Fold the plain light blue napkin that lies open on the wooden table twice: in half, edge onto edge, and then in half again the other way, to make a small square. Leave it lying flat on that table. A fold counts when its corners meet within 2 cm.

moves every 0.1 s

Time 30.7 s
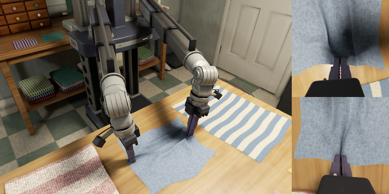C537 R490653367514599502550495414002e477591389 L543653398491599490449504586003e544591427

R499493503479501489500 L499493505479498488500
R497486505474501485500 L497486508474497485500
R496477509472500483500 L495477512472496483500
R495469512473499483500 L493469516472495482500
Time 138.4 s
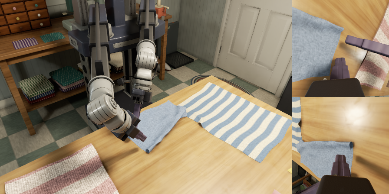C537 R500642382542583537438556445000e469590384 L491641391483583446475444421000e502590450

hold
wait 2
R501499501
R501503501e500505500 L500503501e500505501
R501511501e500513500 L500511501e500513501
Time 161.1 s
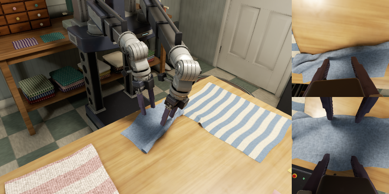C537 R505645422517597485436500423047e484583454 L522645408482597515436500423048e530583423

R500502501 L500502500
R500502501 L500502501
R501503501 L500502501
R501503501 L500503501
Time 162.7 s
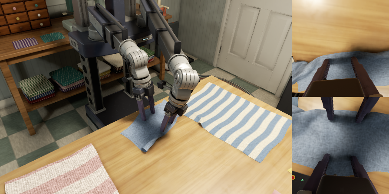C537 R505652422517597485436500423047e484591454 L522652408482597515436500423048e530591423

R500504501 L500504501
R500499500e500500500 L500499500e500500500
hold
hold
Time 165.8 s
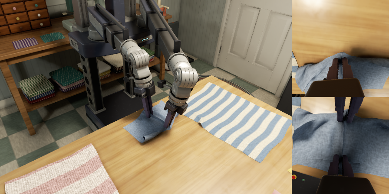C537 R506653423517598486436500423006e485592455 L523653409483598513436499423006e530592425

hold
R501500501500500501500
L502500501500499499500
R501499501500500500490
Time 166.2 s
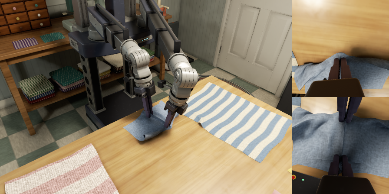C537 R506653423517598485436499423006e485592455 L523653409483598514436500423003e530592425

L502500500
hold
R500500500
L502500500500500500500
R500500500497500504500 L502499500497500503500
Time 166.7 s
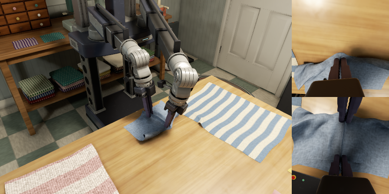C537 R506653423517597485436500423004e485592455 L523653409483598514436500423003e530592425

R500499500491499508500 L502498500491499507500
R499494498483498515500 L501494499483498514495
R497486495476497521500 L499486497475497519500
R494474492470497525500 L497475494469497523500
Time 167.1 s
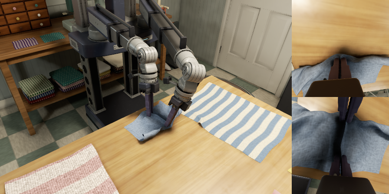C537 R506652423504596472439480423002e493592465 L523652409470596499438480424003e539592437

R492462490468495525500 L495462493467496523500
R488453484468494524500 L491453488467495522500
R484447477469492522500 L487446482468493521500
R479443471470492521500 L482443476469493519500
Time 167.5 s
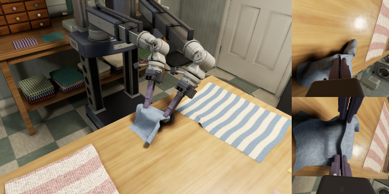C537 R501635416477569432462429441002e500592479 L519635404443569455459429443002e548592456

R477442468472492519500 L481442473472493518500
R477442468474494517500 L480442472474495517500
R478440470474495516500 L480439473474496516500
R480439472474496515500 L481438475474497515500
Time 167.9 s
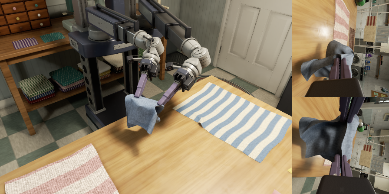C537 R492614404472535411487406468002e495592480 L512614393435535432481406470002e545592460

R481438474474496514500 L482438475474498515500
R483444477477497512500 L484445478478499512500
R487455483482498509500 L487456482482499510500
R491471489488499506500 L492471490488499506500
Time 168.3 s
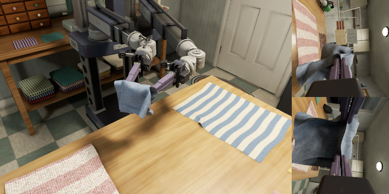C537 R486594395473503404504400496002e490592477 L505594385434503425498400499002e541592456

R495485495 L496485496
R498494499
hold
hold
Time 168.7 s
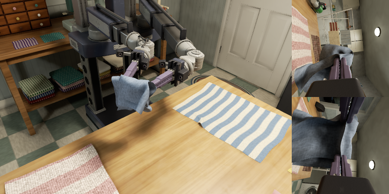C537 R485590394473497404506400501002e489592476 L504590384434497425500400504002e540592455

hold
hold
hold
hold
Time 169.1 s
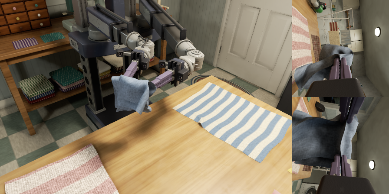C537 R485590394473497404506400501002e489592476 L504590384434497425500400504002e540592455

hold
hold
hold
hold
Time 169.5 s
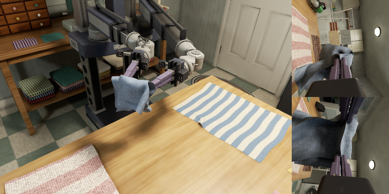C537 R485590394473497404506400501002e489592476 L504590384434497425500400504002e540592455

hold
hold
hold
R500499501
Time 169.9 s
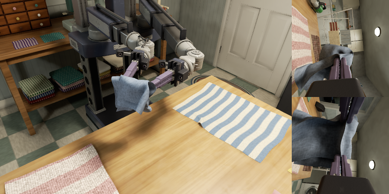C537 R485590394473497404506400501002e489592476 L504590384434497425500400504002e540592455

R500503501e500505500 L500503500e500505500
R500511501e500512500 L500511500e500512500
R500520501e500520500 L500520501e500520500
R500526501e500524500 L501526501e500524500
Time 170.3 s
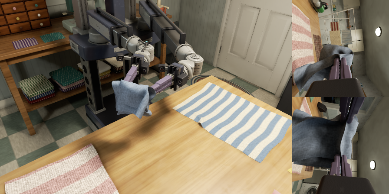C537 R485596394473498404506400501002e489596476 L504596384434497425500400503002e540596455

R500529501e500525500 L501529501e500525500
R500528501e500525500 L500528500e500525500
R500527501e500524500 L500527501e500524500
R500526501e500524500 L500526501e500524500
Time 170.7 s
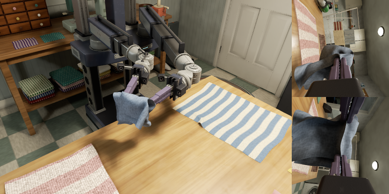C537 R485607394473499404506400499002e489606476 L504607384434499425499400502002e540606455

R500526501e500524500 L500526501e500524500
R500524501e500524500 L500524500e500524500
R500518500e500524500 L500518500e500524500
R500510500e500515500 L500510501e500515500
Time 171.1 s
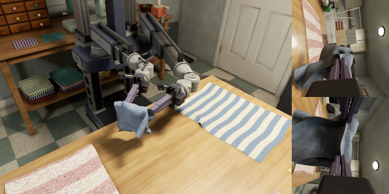C537 R485616394473498404506400501002e489616476 L504616384434497425500400503002e540616455

hold
hold
hold
hold
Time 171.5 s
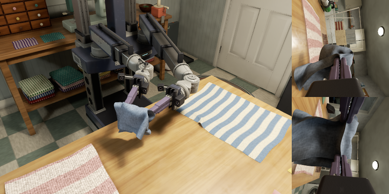C537 R485616394473497404506400501002e489617476 L504616384434497425500400504002e540617455

hold
hold
hold
hold
hold
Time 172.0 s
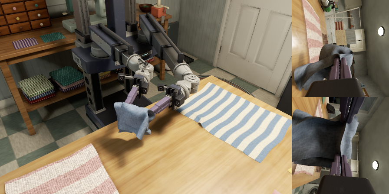C537 R485616394473497404506400501002e489617476 L504616384434497425500400504002e540617455

R506498495 L506498494
R512498491 L512498489
R518503498501500499500 L518503497502500500500
R519508513504500497500 L519508512504500498500
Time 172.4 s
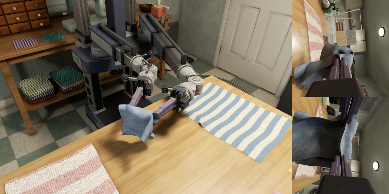C537 R489617392473498404506400500002e492617473 L508616381434498425500400503002e543617453

R520514528506500496500 L520514527506500497500
R519518534508500496500 L519518533508500496500
R519521536509500495500 L519521536509500495500
R518523535510500494500 L519523536510499494500
